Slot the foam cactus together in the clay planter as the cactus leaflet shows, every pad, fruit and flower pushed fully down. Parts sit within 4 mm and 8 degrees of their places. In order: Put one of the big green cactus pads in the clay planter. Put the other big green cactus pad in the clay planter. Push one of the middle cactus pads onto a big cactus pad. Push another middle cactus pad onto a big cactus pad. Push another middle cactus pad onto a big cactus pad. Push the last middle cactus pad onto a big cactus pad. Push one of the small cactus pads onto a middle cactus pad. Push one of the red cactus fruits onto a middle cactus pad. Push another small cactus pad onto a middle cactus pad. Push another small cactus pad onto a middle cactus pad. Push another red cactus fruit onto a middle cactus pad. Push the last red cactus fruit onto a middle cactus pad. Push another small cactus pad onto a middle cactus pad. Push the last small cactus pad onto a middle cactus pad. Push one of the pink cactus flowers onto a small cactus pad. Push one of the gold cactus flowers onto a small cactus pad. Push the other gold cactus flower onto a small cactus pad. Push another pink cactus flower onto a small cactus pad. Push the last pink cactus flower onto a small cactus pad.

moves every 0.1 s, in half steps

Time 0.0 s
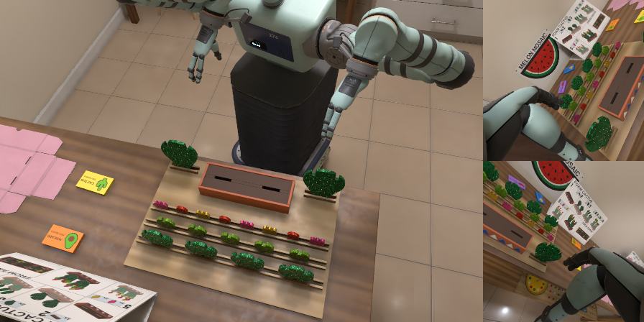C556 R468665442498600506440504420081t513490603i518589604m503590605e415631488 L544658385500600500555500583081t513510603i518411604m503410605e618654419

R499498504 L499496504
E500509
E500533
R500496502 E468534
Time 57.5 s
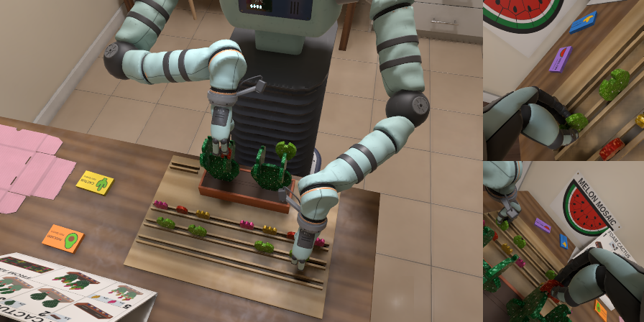C556 R481671378499600504473503404005t512530604i517547605m503548606e420643427 L523716329504599514526485595015t513475604i517448606m503447605e585656391

R499512502e502514506 L501502502t500496500i500506500m500504500
R499510502 L501500502t500496500i500504500m500504500
R498510499504500499500 Lm500504500
R499510496508502498500 Li500503499m500501500
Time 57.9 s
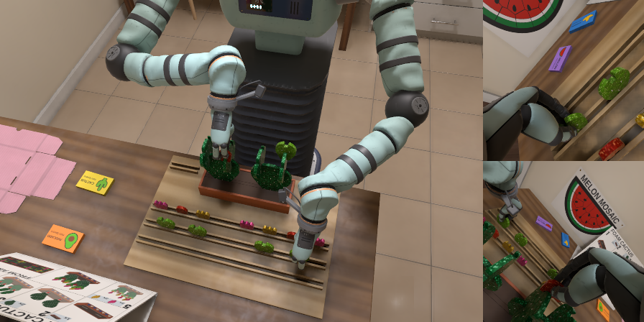C556 R480674377499600506473505404005t512530604i517547605m503548606e420645428 L523717329504599514526485595007t513471604i518452606m503451605e585657391

R499510496508502498500 L499498502t500497499i500504499
R499506498 Lt500496499i500504499m500501500
R500500500502500499500 Lm500501500
Rt500502500i500498500m500498499
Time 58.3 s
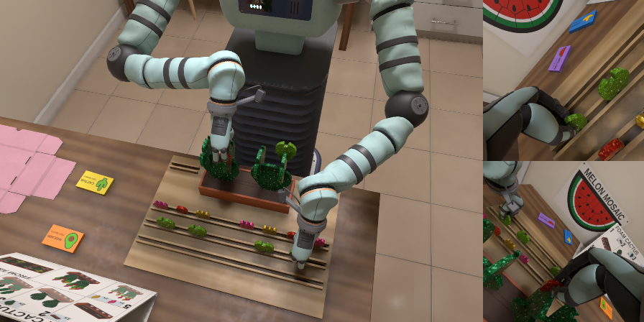C556 R480676377500600509472509404004t512530604i517547605m503548606e421645428 L523717329504599514526486595005t513470604i518453605m503451605e585657391

hold
Li500503499
Ri500497499 L501496502
Rt500501500i500499500m500499500 L501486502
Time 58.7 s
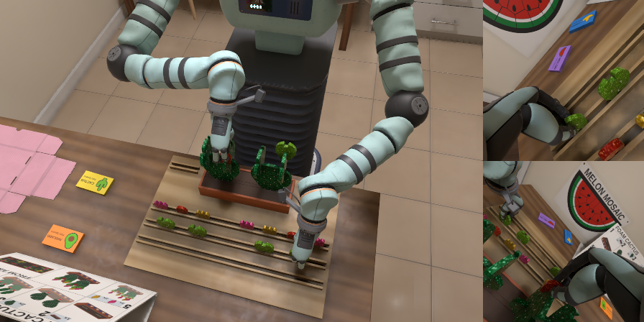C556 R480676377500600509472509404005t512530604i517547605m503547605e421645428 L523716329504599514526485595005t513470604i518453605m503451605e585657391

R499496502t500500499i500501500m500501500 L501470502
Rt500499500i500502500 L499454504498500501500
Rt500498500i500502500m500502500 L498444509
R501494504t500497500i500503500m500503500 L497434518498500501500
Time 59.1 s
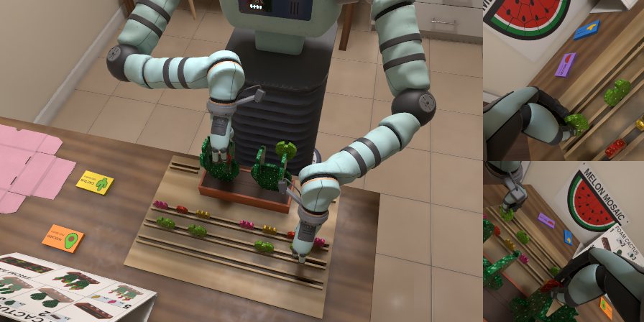C556 R480676377500600509472509404008t512529604i517549605m503549605e421645428 L523706330503599513526487596005t512470604i518454605m503451605e588655390

Rt500496500i500504500m500504500 L495424526496500501500
R494484500i500504500m500504500 L494420535496500501500e523474491
R484474494t501498500 L490420545496500501500
R459484481 L488424553494500502500
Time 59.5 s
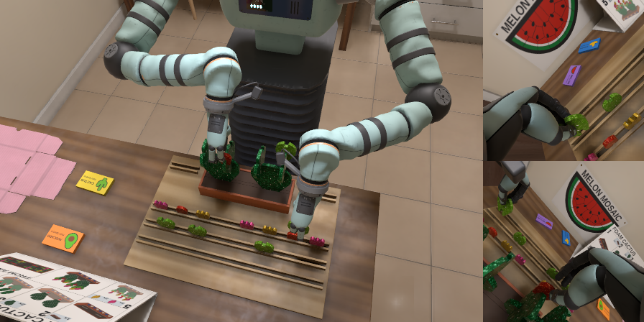C556 R477672375500600509472509404015t512525604i517553605m503553605e420643428 L521689338502600508527491596005t512470604i518454605m503451605e593650389

R431506464502500499500i500501500m501501500 L488426558494500502500
R412526455501500498500t500497500i500503500m501503500 L484430561496500501500
R402538449501500498500 L485432563496500501500t501496499m500501499
R400548448501502498500t500498500 L484436567496500501500
